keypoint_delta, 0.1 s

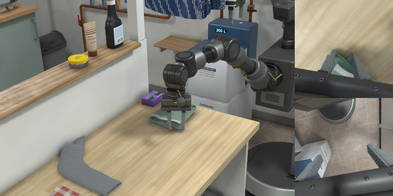R 425 672 2234, 0 100 0, -57 0 -82, 110. L 75 860 1483, 0 99 -10, -100 1 8, 38. Camera 879, -2 44 90, 100 4 0

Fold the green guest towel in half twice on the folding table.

R500500501 L500504500500499500500500500
